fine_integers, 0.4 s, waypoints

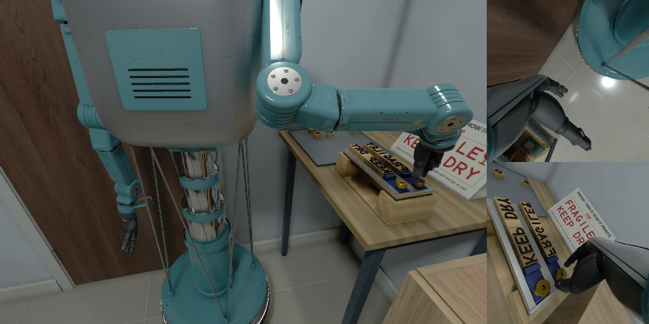R -116 -577 911, 0 0 -100, 68 -73 0, 19, tips 15 23 125, 15 71 126, 6 43 74. L -74 279 542, -82 -3 -57, -54 -29 79, 96, tips 15 12 123, 21 -106 124, 4 -106 125. Base. Camera -648 -204 1268, 85 8 -52, 8 -100 -3
-11602,-57734,91087,29223,11474,-45,1861,1522,2350,12455,1528,7076,12598,639,4345,7422,-7360,27867,54170,19157,-13975,-9737,9600,1517,1200,12309,2118,-10569,12423,408,-10623,12529,0,0,0

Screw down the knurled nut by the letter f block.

-11618,-57805,91651,25482,18446,22,1954,1455,2273,12459,1521,7049,12593,639,4359,7461,-7418,27846,54175,19187,-13992,-9713,9600,1517,1195,12311,2120,-10564,12425,409,-10618,12530,-51,63,-3
